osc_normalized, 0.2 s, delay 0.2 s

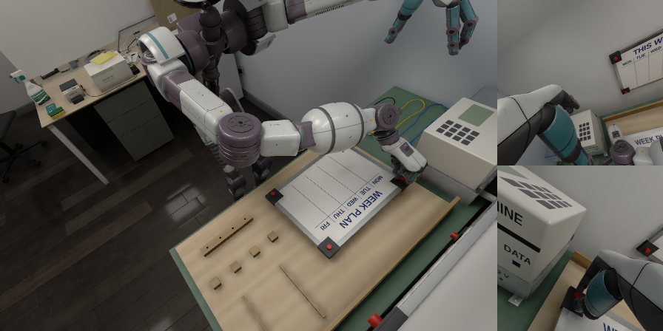R 810 225 74, 4 3 -100, 100 0 4, 2, tips 21 42 153, 25 73 155, 9 55 79. L 719 244 520, 0 0 -100, -97 -26 0, 119, tips 22 14 152, 30 -130 154, 6 -130 154. Base. Camera 1022 -424 891, -59 27 -76, 59 79 -18

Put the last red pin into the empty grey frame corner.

[0.000, -0.002, 0.069, 0.000, 0.000, 0.000, 0.92, -0.002, -0.014, -0.001, -0.006, 0.017, 0.002, 0.000, 0.000, 0.000, 0.000, 0.000, 0.000, 0.000, 0.000, 0.000, -1.00, 0.000, 0.000, 0.000, 0.000, 0.000, 0.000, 0.000, 0.000, 0.000, 0.000, 0.000, 0.000]
